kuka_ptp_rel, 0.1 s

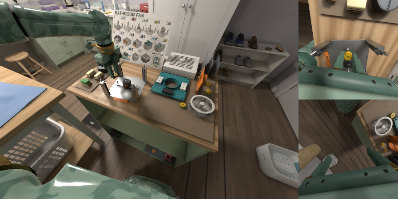R joints 150 67 -108 108 -120 141 -163, 418 -359 1114, 0 0 -100, 50 87 0, 110. L joints 128 46 -121 90 136 -94 140, 560 300 941, 0 0 -100, 97 -26 0, 24. Torso joints 235. Base. Head 14 51. Camera 186 19 1263, 61 16 -78, 25 -97 0

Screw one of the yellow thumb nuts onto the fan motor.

L: PTP_REL {A1 -0.15, A2 0.00, A3 -0.01, A4 0.08, A5 -0.18, A6 0.19, A7 0.01}
L: GRIP(17.8)
